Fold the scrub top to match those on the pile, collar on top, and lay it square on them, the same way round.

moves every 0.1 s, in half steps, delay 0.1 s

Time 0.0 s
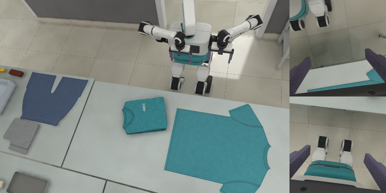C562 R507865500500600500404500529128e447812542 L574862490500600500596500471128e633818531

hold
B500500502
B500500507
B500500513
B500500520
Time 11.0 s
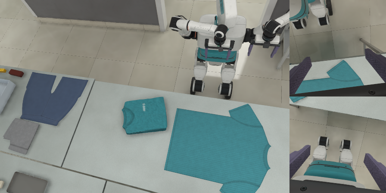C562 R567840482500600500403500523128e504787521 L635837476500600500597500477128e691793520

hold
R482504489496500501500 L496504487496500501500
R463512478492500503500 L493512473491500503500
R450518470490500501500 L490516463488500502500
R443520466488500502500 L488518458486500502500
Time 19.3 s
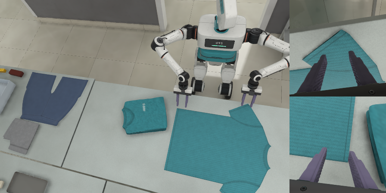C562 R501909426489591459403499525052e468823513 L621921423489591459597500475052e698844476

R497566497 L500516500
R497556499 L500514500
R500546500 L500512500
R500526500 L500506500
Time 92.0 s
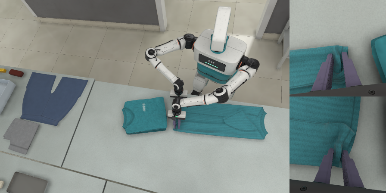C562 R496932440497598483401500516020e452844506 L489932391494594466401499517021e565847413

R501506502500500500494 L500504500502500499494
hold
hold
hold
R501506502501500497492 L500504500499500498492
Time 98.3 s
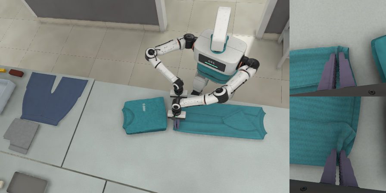C562 R496932440497598483401500516006e452843506 L489931391494594466401499516008e565847413

R498472501502500506495 L498470501502500506500e510474492
R498470501502500506500 L498468501504500505500
R496466499502500506500 L497466499504500505500
R497464499504500505500 L498466501502500506500
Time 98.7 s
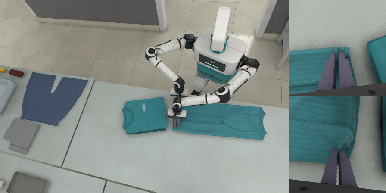C562 R496926440493598484401496516004e453840505 L488925391490594468401495516007e567842412

R496460501504500507500 L497462499503500508500
R494458502504502511500e513466489 L494460502505502509500
R492456501502502514500e518462486 L490456501506502513500
R488456502505500515500 L486456502507500515500
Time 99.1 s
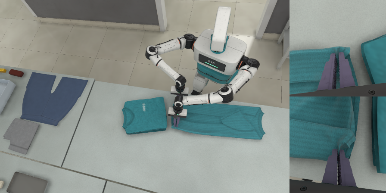C562 R495917440487598487402490516003e455834504 L488917391485594470402489517007e571837409

R482454502505500515500 L484454503507500515500
R478452503505500515500 L480452504507502515500
R476450504506500517500 L476450504507502515500
R474450504504502518500 L474450504508502516500
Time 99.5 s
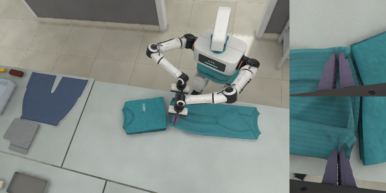C562 R491907441476597490404478516003e458827502 L484906392474593475404478516007e576833406

R474450504504502518500 L474450504508500516500
R474450504506500517500 L474450504506500517500
R474450504506500517500 L473450502506502517500
R474450504503500516500e519468500 L476452504508502516500
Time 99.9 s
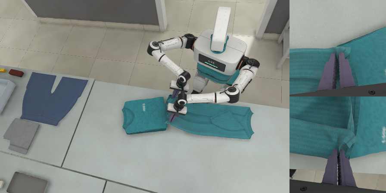C562 R485894442462592494408464515003e462819502 L478894393461590481408463516007e579830405

R476452504505502515500 L476452504507502515500
R478454503505502515500 L478452503504502513500
R478456503504502513500 L478456503504502513500
R480458502504502513500 L480458504504502513500
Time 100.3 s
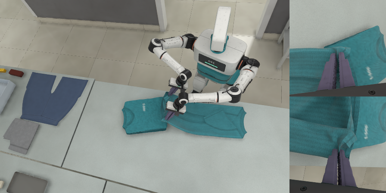C562 R480884443453588497412454515003e465814502 L473884393452586485412454515007e580829405

R480458502504500513500e522468503 L480458502504502513500
R482460504504500513500e528458508 L480460502506500513500
R482462504504502511500e523466507 L482464504506500511500
R482466502504502511500e523470507 L482466504503502509500
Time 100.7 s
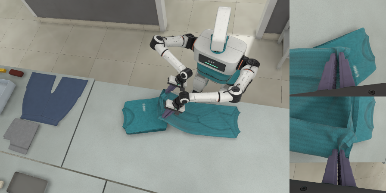C562 R476875443445584500417446514003e469807503 L469875394444582489417445514007e581828405

R482470504503502509500e524468509 L484468501503502509500
R486470502501500510500e519476506 L486470502503502509500
R488472502501500510500e512486504 L486472502503500509500
R488478502503502508500e509492501 L488478502503500508500
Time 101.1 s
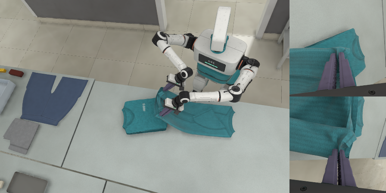C562 R472868444439579502422439513003e474801505 L465868395438578492422439513007e581827405

R488482502502502506500 L490482501502502506500
R494488500501500504500 L494488502
L496496501501500502500
hold
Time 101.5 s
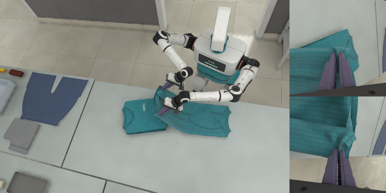C562 R470864444436577504424436513003e475800505 L463864395435576494424436513007e580827405

R500500500
hold
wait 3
R502500499 L502500499
R512498498e516486499 L514498498
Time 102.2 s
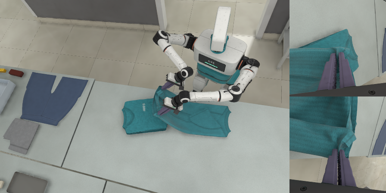C562 R470864444436577504424436513003e475800505 L463864395434575493425436513007e580827405

R526496496499500498500e530476496 L528496495
R538494494e528482491 L537494492501502497500
R542496493501500496500e525490486 L542494493
R546498491501500496500 L546496491503502497500
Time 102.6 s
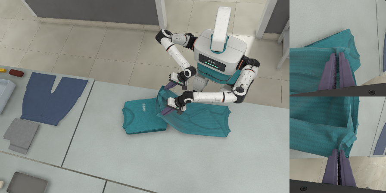C562 R477863443437577503424437513003e480797504 L469863394435576494424436513007e585826403

R551496489499500496500 L551498489503502497500
R556498490499500496500 L555498488503502497500
R558500489501500496500 L558500489503502497500
R559500487500500494500 L558500489503504497500
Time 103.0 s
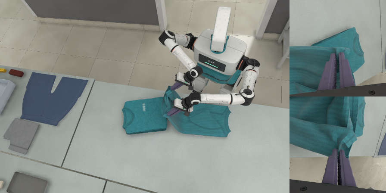C562 R488863441439579503422439513003e486795499 L481862391436577496423437513007e595826398

R559502489498500494500e541486484 L559502489503504495500
R558506489498500494500e551480489 L559506489
R558508489e544488486 L558508489501502496500
R556510490498500494500e531500479 L555510488503502495500
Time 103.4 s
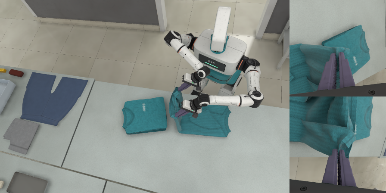C562 R501863438442582503419443514003e495793495 L494863389438579498422439513007e607827394

R551514489500500494500e525504479 L549514490503502495500
R545516489501500496500 L546516491
R542516493499500496500 L542516493501500496500
R535512493499500496500 L537514492
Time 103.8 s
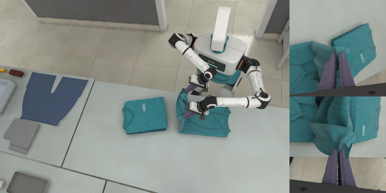C562 R512867436445584503417445514003e501794490 L505866387440580500420441513007e617828392

R528510495499500496500 L530512494501502497500
R516508497 L516506497
L504502499
hold
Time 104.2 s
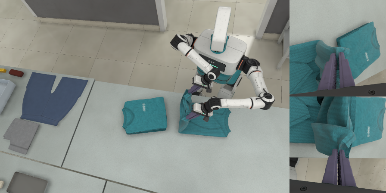C562 R517868435447585502416447514003e504795488 L510868386442581501420442514007e622830391

hold
hold
hold
L498500501 B500500501
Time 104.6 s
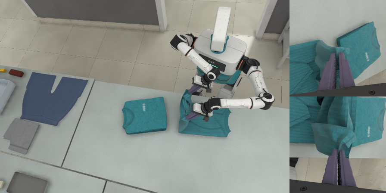C562 R517868435447585502416447514003e504795488 L510868386442581501420442514007e622830391

R499500503 L496500501 B500500503
L496498501 B500500505
R497500503500502500500 L495498504500502500500 B500500507
R495500504 L491500505e492492503 B500500509
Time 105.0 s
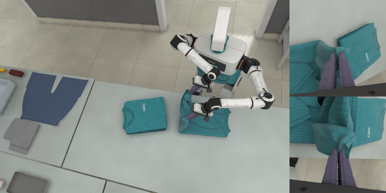C562 R518868434447585501416447513003e504795487 L511868385442581500419442513007e622830392

R492500507500504500500 L488502508500502500500 B500500510
R490500508500504500500 L484498509500504500500 B500500512
R489500510500504500500 L482498510500504500500 B500500514
R487500511500504500500 L480500511500504500500 B500500516
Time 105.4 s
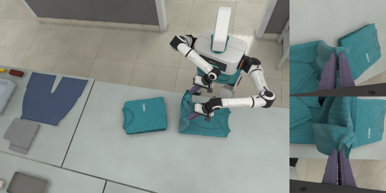C562 R519869434447585501416447513003e503794486 L512868385442581500419442512007e624829393

R487498511500506500500 L477500514500506500500 B500500518
R484498514500506500500 L473500515500506500500 B500500519
R482500514501506502500 L470500516500506500500 B500500520
R480500515501508502500e491494511 L468500517500508500500 B500500521
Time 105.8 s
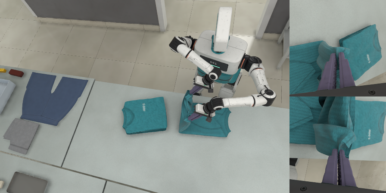C562 R520868433447585500416447512003e502794483 L514868384442582499419443511007e625829396

R478500518502508499500e490494514 L466500518500508500500 B500500522
R478500518502508499500 L465500520501508502500 B500500522
R477500518500510500500 L461500521501508502500 B500500523
R477500518500510500500 L460500519500508500500 B500500523
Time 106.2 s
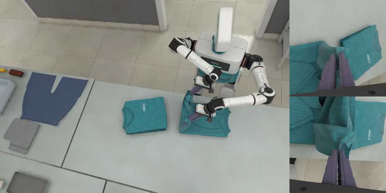C562 R520868433447585500416447511003e501793480 L514868383442581499419442510007e625829400

R477500520500508500500 L461500521498510501500 B500500523
R475500521500508500500 L461500521498510501500 B500500523
R475498519500510500500 L461498521500508500500 B500500523
R477498518500510500500 L461498521500508500500 B500500523
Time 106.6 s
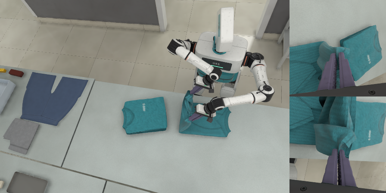C562 R520868433447585500416447511003e499792478 L515868383442582498419443511007e624829403

R477500518500510500500 L461500521500508500500 B500500522
R477500520501508502500e486494515 L461500521500510500500 B500500521
R477500518501508502500e486492515 L463500521501510502500 B500500520
R478500518500508500500e484496514 L465500520501508502500 B500500519
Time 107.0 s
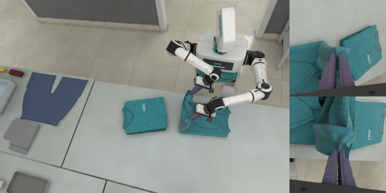C562 R520868433446584500416447511003e497791474 L514868383442581499419442511007e623830408

R478500518502508499500e481498513 L466500518500506500500 B500500517
R480500515500508500500 L466500518500508500500 B500500515
R482500514500508500500 L468498517498508501500 B500500514
R484500514500506500500 L473500515498506501500 B500500513
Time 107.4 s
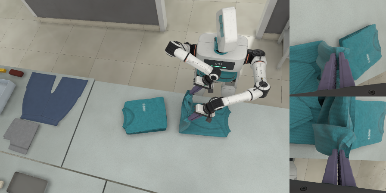C562 R519869433447585500416447512003e496791473 L513868384442581500419442512007e621830410

R485500513500506500500 L477500512500504500500 B500500511
R487500511500506500500 L478500511500504500500 B500500509
R488500508 L480500511500504500500 B500500507
R490500508500502500500 L484500509500504500500 B500500504
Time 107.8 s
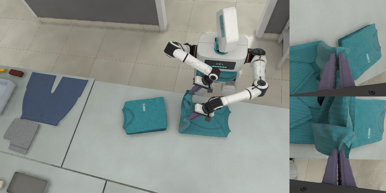C562 R519869434447585501416447513003e494791472 L512868384442582500419443512007e619830413

R492500507500504500500 L487500506 B500500502
R496500506 L489500506500502500500
R497498503 L493500504
L497500503
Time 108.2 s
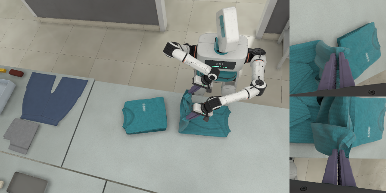C562 R517869435447585502416447514003e492791472 L510868386442582501419443513007e616830414

R498500501 L498500501
hold
R500500500500502500500
hold
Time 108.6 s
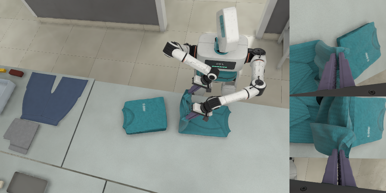C562 R517868435447585502416447514003e492791472 L510868386442582500419443513007e616830414

hold
hold
R510504499 L510504499
R522508497499500498500 L522508497
R530510494 L530510494499500498500
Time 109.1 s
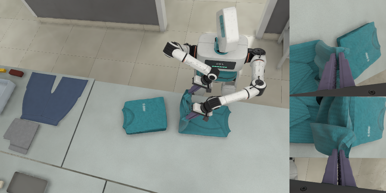C562 R518869435447585502416447515003e493791472 L510869386442582500419443514007e617830414

R532512494499500498500 L532512494
R534514493499500496500 L534514493
R537516492 L538516494501500497500
R540520493501500496500e532502483 L540520493
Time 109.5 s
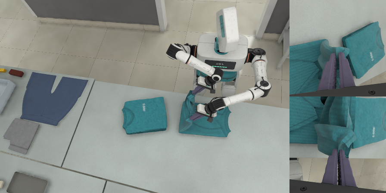C562 R525871433448586502415449515003e498792468 L517871384443582500419443514007e624831412

R542524493 L542522493499502498500
R544526492499498496500 L544524492499502496500
R546528491498498494500 L546528491
R547532491498500494500 L547534491501500496500
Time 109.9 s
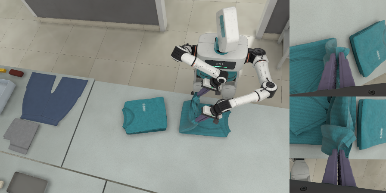C562 R534876432450587502414451514003e505793463 L527876383445583500418445514007e632833410

R549538490498500494500 L549538490501500496500
R549544490498500494500e539516477 L549544490500500494500
R550546492499500492500e539518477 L549546490
R548548493499500492500e534522476 L547548491499500496500
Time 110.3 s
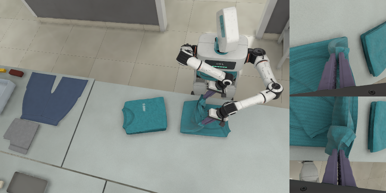C562 R545885430454589501412454515003e513797458 L537885381447585500416448514007e641837410

R546552491497500492500 L547552491500500494500
R543552490498500494500 L544550492500500494500
R542550493500500494500 L542550493498500494500
R540548493497500492500 L538550494
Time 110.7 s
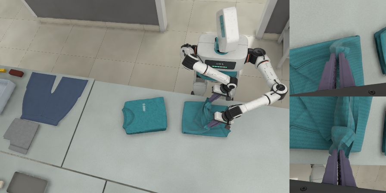C562 R556897427458591501410458515003e523804451 L549897378451587499414451515007e651843410

R535548493497498492500 L535548493501500496500
R532548494498498494500 L532548494500502494500
R530546494498500494500 L529546493
R528544495498500494500e509540476 L528544495499500496500
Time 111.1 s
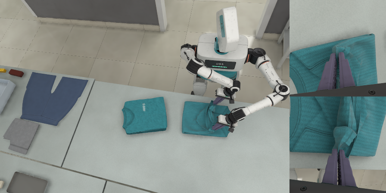C562 R563907426462592499409462515003e527809448 L556907377453588499412454515007e654846410

R525542494500500494500e499550471 L525540494499498496500
R522538495e500548475 L520540496
R518534496499500496500e503538482 L518536496499500496500
R516532497e501534485 L516530497
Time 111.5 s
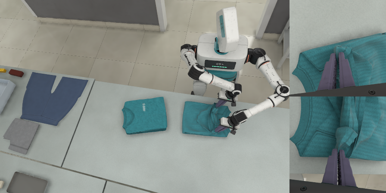C562 R569916425465594500408465516003e528819442 L561916376455589499411456515007e658850411

R514528498499500496500e497534484 L512526498
R508516497e495520491 L508518497
Re497506497 L504506499
hold
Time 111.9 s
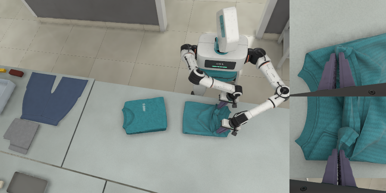C562 R572922424467594499407467516003e528825439 L564922375456590498411457515007e659852411

hold
hold
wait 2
L499500503
hold
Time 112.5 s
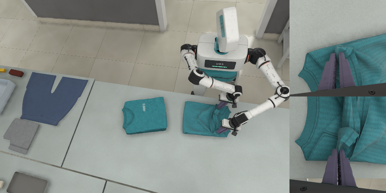C562 R572922424467594499407467516003e528825439 L564922375456590498411457515007e659852411

hold
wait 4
Re492510496
Re483534487
R501500502e480544483
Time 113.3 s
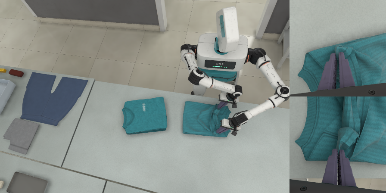C562 R572922424467594499407467516003e528826439 L564922375456590498411457515007e659852411

Re482548485
R504502499e487546487 L504500499
R512506498e501540491 L509506497
R518510498e513528496 L515510495
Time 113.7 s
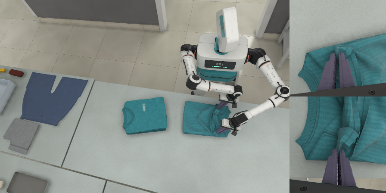C562 R572922424467594499407467516003e523836436 L564922375456590498411457515007e659852411

R521512499 L520512496
R518512498 L518510496
R514510498 L514510498
R512508498499498498513 L512510498501500497509
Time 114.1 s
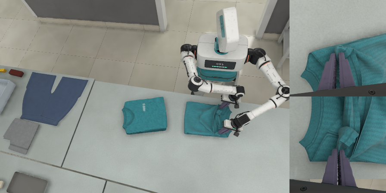C562 R576924424467594499407467516003e527841435 L568924374456590498411457515007e662853412

R509506497498500494500 L510506499500500494500
R508504499499500492521 L508502497499500490517
R508502499499500492500 L508502497498500488500
R512502498499500490500 L510502499498500486500
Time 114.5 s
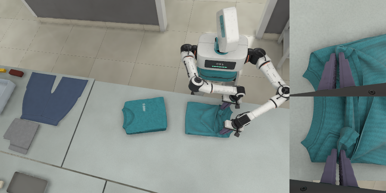C562 R578926424470595498406470516017e527842435 L570926374460592498409461516007e661853412

R518502496498500486500 L516502499496500482500
R522502497497500484500 L522502497496500480500
R524502496496500482500 L524502496497500478500
R526502496496500482500 L526502496496500476500
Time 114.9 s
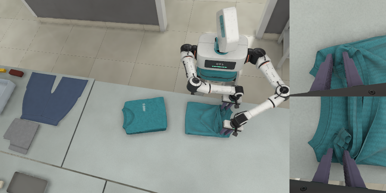C562 R582926423479598497403480516024e524842435 L573926374472596496405473516024e658850411

R526502496497500484500 L528502495496500476500
R528502497499500484500 L530500494497500478500
R530500494498500482500 L528500495497500478500e476476497
R525498494497500484500 L526500496496500480500e480480498
